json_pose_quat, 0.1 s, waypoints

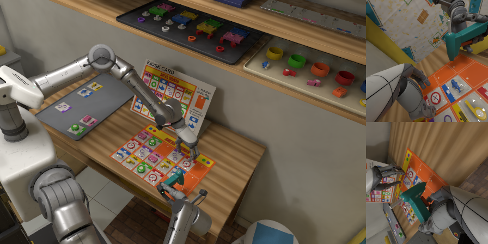R 431 -297 105, -11 99 2, 47 7 -88, 44, tips 14 26 137, 27 106 137, 8 65 129, -14 65 127. L 629 -202 70, 1 -2 -100, -21 98 -2, 52, tips 13 -16 134, 26 -84 136, 7 -84 135, -11 -44 70. Base. Camera -26 -773 1063, 54 50 -68, 74 -67 9
{"right": {"position": [0.431, -0.297, 0.105], "rotation": [0.701, -0.668, -0.209, -0.138], "gripper": 0.044, "thumb": [0.014, 0.026, 0.137], "index": [0.027, 0.106, 0.137], "middle": [0.008, 0.065, 0.129], "ring": [-0.014, 0.065, 0.127]}, "left": {"position": [0.629, -0.202, 0.070], "rotation": [0.003, -0.107, 0.994, -0.008], "gripper": 0.052, "thumb": [0.013, -0.016, 0.134], "index": [0.026, -0.084, 0.136], "middle": [0.007, -0.084, 0.135], "ring": [-0.011, -0.044, 0.070]}, "base": [0.000, 0.000, 0.000]}

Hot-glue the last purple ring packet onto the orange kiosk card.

{"right": {"position": [0.432, -0.297, 0.105], "rotation": [0.700, -0.669, -0.210, -0.138], "gripper": 0.028, "thumb": [0.023, 0.069, 0.122], "index": [0.027, 0.108, 0.136], "middle": [0.005, 0.048, 0.120], "ring": [-0.012, 0.048, 0.119]}, "left": {"position": [0.616, -0.168, 0.084], "rotation": [0.001, -0.075, 0.997, -0.008], "gripper": 0.050, "thumb": [0.013, -0.018, 0.134], "index": [0.026, -0.083, 0.136], "middle": [0.007, -0.083, 0.136]}, "base": [0.000, -0.001, 0.000]}
